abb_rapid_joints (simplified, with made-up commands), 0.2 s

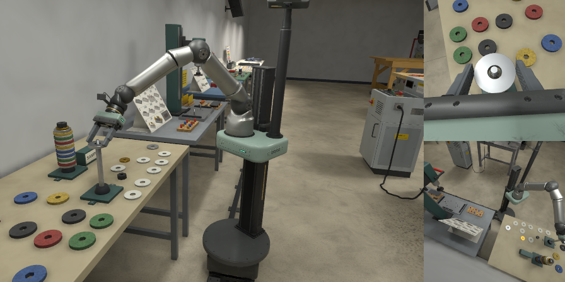R joints 2 42 -15 83 73 33 92, 777 -64 224, 68 27 -68, 36 -93 0, 67. Torso joints 541. Base. Camera 1192 971 601, -66 -68 -33, -72 69 3
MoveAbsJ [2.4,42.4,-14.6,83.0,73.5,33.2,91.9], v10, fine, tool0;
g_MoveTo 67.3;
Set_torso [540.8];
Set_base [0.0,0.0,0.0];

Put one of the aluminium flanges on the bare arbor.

MoveAbsJ [4.2,44.8,-11.8,84.0,77.6,30.9,86.1], v200, fine, tool0;
g_MoveTo 57.3;
Set_base [-0.1,0.0,0.0];
